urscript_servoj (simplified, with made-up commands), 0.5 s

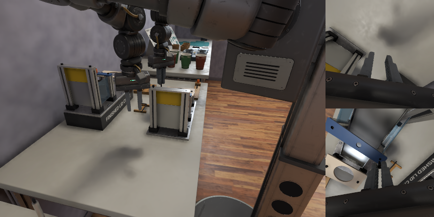R joints 103 5 -111 105 -68 7 -147, 459 -44 997, 0 0 -100, 40 92 0, 8. L joints 104 31 -115 129 -69 -1 141, 409 213 991, 0 0 -100, 70 71 0, 26. Torso joints 805. Base. Camera 14 666 1301, 46 -75 -47, -85 -53 1
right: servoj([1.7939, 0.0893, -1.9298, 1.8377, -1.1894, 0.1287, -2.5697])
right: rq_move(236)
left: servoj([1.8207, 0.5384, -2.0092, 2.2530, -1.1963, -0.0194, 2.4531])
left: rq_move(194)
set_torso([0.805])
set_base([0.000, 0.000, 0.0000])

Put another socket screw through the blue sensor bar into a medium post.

right: servoj([1.7858, 0.0835, -1.9369, 1.8300, -1.1817, 0.1200, -2.6000])
right: rq_move(255)
left: servoj([1.8179, 0.5459, -2.0120, 2.2489, -1.1967, -0.0229, 2.4612])
set_base([0.000, 0.000, -0.0004])
